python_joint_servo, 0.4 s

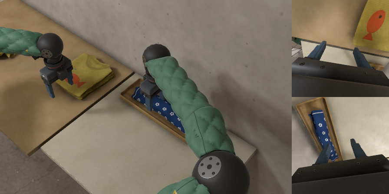R joints 121 23 -116 94 -62 77 -30, 796 -9 167, 0 0 -100, -100 -1 0, 58. L joints 124 63 -117 121 -75 86 -35, 636 331 123, -1 -1 -100, 100 2 -1, 80. Torso joints 544. Camera 148 -572 1156, 48 46 -75, 68 -74 -1
right.servo_j([2.119, 0.404, -2.025, 1.633, -1.078, 1.340, -0.527])
right.gripper.move(0.058)
left.servo_j([2.172, 1.107, -2.044, 2.120, -1.314, 1.497, -0.613])
left.gripper.move(0.080)
torso.move(0.544)

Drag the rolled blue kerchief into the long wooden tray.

finish()
